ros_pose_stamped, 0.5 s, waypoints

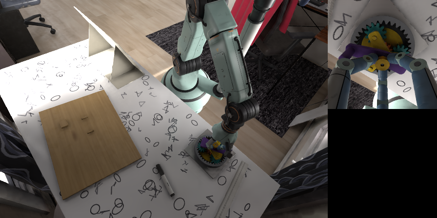R 262 312 80, -1 0 -100, -5 -100 0, 21, tips 0 -18 147, 16 10 147, -16 10 146. Base. Camera 686 252 753, -54 -26 -80, -54 84 9
pose: {position: {x: 0.2624, y: 0.3123, z: 0.0802}, orientation: {x: 1.000, y: -0.023, z: -0.004, w: 0.000}}
gripper: {position: 0.0205}
thumb: {thumb_x: 0.0000, thumb_y: -0.0178, thumb_z: 0.1471}
index: {index_x: 0.0156, index_y: 0.0095, index_z: 0.1470}
middle: {middle_x: -0.0159, middle_y: 0.0100, middle_z: 0.1463}
base: {forward: 0.0000, left: 0.0000, turn_left: 0.000}

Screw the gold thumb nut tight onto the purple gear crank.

pose: {position: {x: 0.2622, y: 0.3124, z: 0.0803}, orientation: {x: 1.000, y: -0.023, z: -0.004, w: 0.001}}
gripper: {position: 0.0344}
thumb: {thumb_x: 0.0000, thumb_y: -0.0251, thumb_z: 0.1471}
index: {index_x: 0.0218, index_y: 0.0128, index_z: 0.1470}
middle: {middle_x: -0.0211, middle_y: 0.0130, middle_z: 0.1464}
base: {forward: -0.0001, left: 0.0000, turn_left: 0.000}
